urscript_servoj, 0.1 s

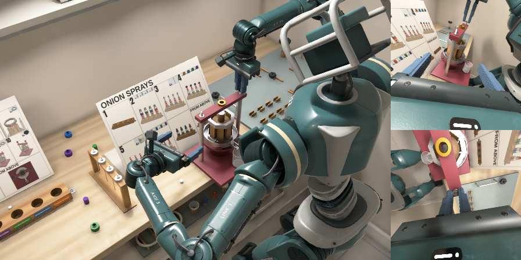R joints 120 16 -97 103 -63 85 -6, 368 4 250, 3 0 -100, 100 0 3, 14. L joints 131 113 -135 119 -30 65 -82, 327 282 203, 25 -95 -21, -97 -25 0, 109. Torso joints 396. Base. Camera -398 806 1057, 58 -46 -67, -64 -77 -3
servoj([2.1007, 0.2715, -1.6928, 1.7921, -1.0980, 1.4887, -0.1035]) # right
rq_move(222) # right
servoj([2.2904, 1.9712, -2.3478, 2.0720, -0.5229, 1.1369, -1.4271]) # left
rq_move(3) # left
set_torso([0.396])
set_base([0.000, 0.000, 0.0000])

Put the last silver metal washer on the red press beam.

servoj([2.0945, 0.2715, -1.6976, 1.7981, -1.1053, 1.4814, -0.0997]) # right
rq_move(231) # right
